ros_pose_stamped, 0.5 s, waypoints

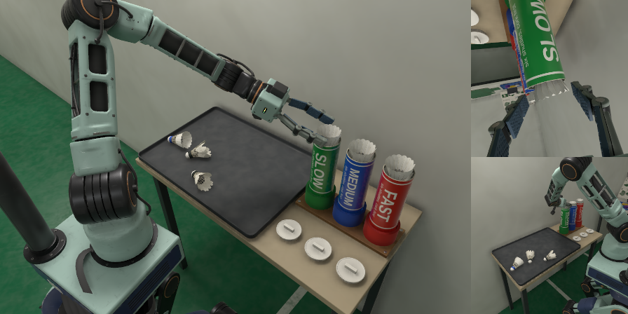R 509 -250 271, 19 -89 -41, 98 21 0, 80. Camera -214 -517 845, 60 46 -66, 56 -82 -6
pose: {position: {x: 0.5094, y: -0.2503, z: 0.2710}, orientation: {x: 0.527, y: 0.653, z: -0.341, w: 0.424}}
gripper: {position: 0.0804}

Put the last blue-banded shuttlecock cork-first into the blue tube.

pose: {position: {x: 0.5106, y: -0.2253, z: 0.2960}, orientation: {x: 0.528, y: 0.653, z: -0.340, w: 0.423}}
